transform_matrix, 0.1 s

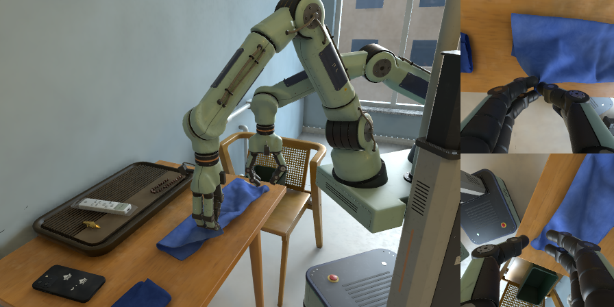R 183 457 815, 0 0 -100, 39 92 0, 31, tips 0 -27 177, 15 26 178, -15 26 178. L -41 709 851, 0 0 -100, 78 -63 0, 0, tips 0 11 177, 15 -7 178, -15 -8 178. Camera -782 873 1384, 87 -26 -41, -30 -95 -4
right matrix: -0.921 0.391 -0.001 0.183 0.391 0.920 -0.003 0.457 0.000 -0.003 -1.000 0.815; gripper: 0.031; thumb: 0.000 -0.027 0.177; index: 0.015 0.026 0.178; middle: -0.015 0.026 0.178
left matrix: 0.627 0.779 0.001 -0.041 0.779 -0.627 -0.002 0.709 0.000 0.002 -1.000 0.851; gripper: 0.000; thumb: 0.000 0.011 0.177; index: 0.015 -0.007 0.178; middle: -0.015 -0.008 0.178

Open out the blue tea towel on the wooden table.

right matrix: -0.788 0.616 -0.002 0.184 0.616 0.788 -0.002 0.458 0.000 -0.003 -1.000 0.815; thumb: 0.000 -0.028 0.177; middle: -0.015 0.026 0.179
left matrix: 0.627 0.779 0.001 -0.041 0.779 -0.627 -0.001 0.709 0.000 0.002 -1.000 0.852; thumb: 0.000 -0.011 0.166; index: 0.015 0.008 0.171; middle: -0.015 0.008 0.171
